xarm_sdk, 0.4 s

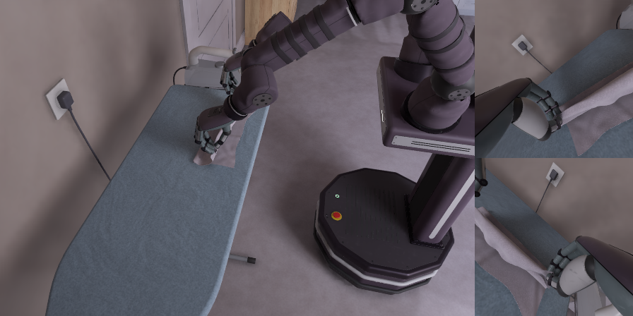R 662 171 949, 5 1 -100, 99 13 6, 0, tips 15 42 138, 20 54 141, 4 49 140, -12 45 136, -27 47 121. L 664 424 950, 5 0 -100, -100 1 -5, 0, tips 15 -39 138, 21 -51 140, 4 -48 140, -12 -44 136, -27 -47 121. Camera 437 1115 1622, 16 -69 -71, -97 -22 -1
right.set_servo_cartesian([661.9, 170.8, 949.1, 176.8, -0.2, 97.8])
right.set_gripper_position(0)
right.move_thumb(15.2, 42.3, 137.7)
right.move_index(19.7, 53.8, 141.4)
right.move_middle(3.9, 49.4, 139.8)
right.move_ring(-12.3, 44.7, 135.6)
right.move_little(-27.4, 47.3, 120.7)
left.set_servo_cartesian([664.1, 424.3, 950.0, -177.0, -0.1, -90.6])
left.set_gripper_position(0)
left.move_thumb(15.5, -38.9, 137.9)
left.move_index(21.3, -51.0, 140.4)
left.move_middle(4.2, -48.0, 139.5)
left.move_ring(-12.2, -43.9, 135.8)
left.move_little(-27.0, -47.1, 120.8)

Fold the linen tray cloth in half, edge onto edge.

right.set_servo_cartesian([690.3, 172.2, 964.8, 174.8, -0.3, 97.7])
right.move_thumb(18.5, 68.7, 125.1)
right.move_index(18.7, 32.2, 131.4)
right.move_middle(4.6, 41.2, 135.6)
right.move_ring(-12.3, 44.6, 135.6)
right.move_little(-27.4, 47.2, 120.7)
left.set_servo_cartesian([695.0, 425.7, 966.3, -175.2, 0.0, -90.3])
left.move_thumb(18.8, -66.7, 124.5)
left.move_index(18.5, -32.2, 131.7)
left.move_middle(4.7, -40.0, 135.3)
left.move_ring(-12.2, -43.8, 135.8)
